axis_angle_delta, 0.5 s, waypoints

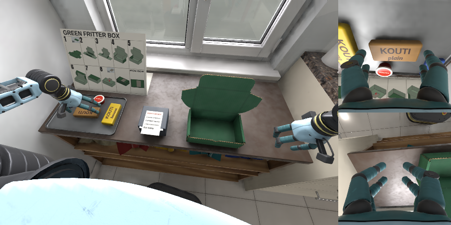R 409 -313 872, 9 1 -100, -10 99 0, 34, tips 18 -25 131, 19 25 131, -19 25 131, -19 -25 131. L 364 524 791, 22 5 -97, -25 97 0, 112, tips 18 68 130, 19 -67 130, -19 -67 130, -19 67 130. Base. Head 17 56. Camera 120 21 1320, 53 16 -83, 29 -96 0

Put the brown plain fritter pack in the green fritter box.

right gripper: 3.4; thumb: 0.0 0.0 0.0; index: 0.0 0.0 0.0; middle: 0.0 0.1 0.0; ring: 0.0 0.0 0.0
left position: -0.1 0.1 -3.4; rotation: -0.04 -0.33 -0.94 0.1; thumb: 0.0 0.6 -0.3; index: 0.0 -0.6 -0.3; middle: 0.0 -0.5 -0.3; ring: 0.0 0.6 -0.3
base: 0.0 0.0 0.0
